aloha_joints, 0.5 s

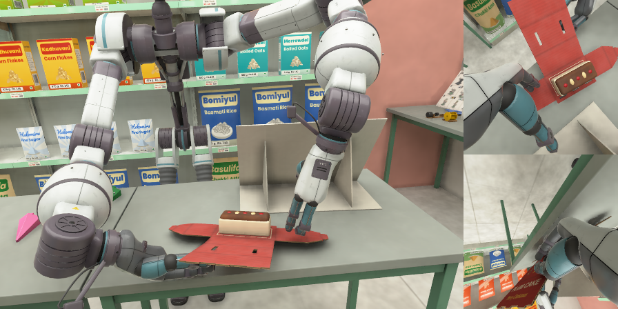R joints 69 2 -27 42 -95 92 -48, 824 128 71, 11 99 3, -64 9 -76, 4, tips 21 46 153, 30 70 154, 5 71 155. L joints 128 48 -142 84 127 -53 1, 668 360 104, -63 -7 -77, -75 32 58, 119, tips 21 14 152, 30 -130 154, 6 -130 154. Torso joints 501. Base. Camera 1286 174 463, -94 4 -34, 7 100 -6
[2.235, 0.843, -2.472, 1.474, 2.219, -0.921, 0.019, 1.00, 0.021, 0.014, 0.152, 0.030, -0.130, 0.154, 0.006, -0.130, 0.154, 1.205, 0.033, -0.466, 0.736, -1.652, 1.607, -0.833, 0.03, 0.021, 0.046, 0.153, 0.030, 0.070, 0.154, 0.005, 0.071, 0.155, 0.501, 0.000, 0.000, 0.000]

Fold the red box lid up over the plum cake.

[2.216, 0.857, -2.451, 1.480, 2.193, -0.920, 0.031, 1.00, 0.021, 0.013, 0.152, 0.030, -0.130, 0.154, 0.006, -0.130, 0.154, 1.205, 0.033, -0.466, 0.738, -1.653, 1.607, -0.831, 0.03, 0.021, 0.046, 0.153, 0.030, 0.070, 0.154, 0.006, 0.070, 0.155, 0.501, 0.000, 0.000, 0.000]
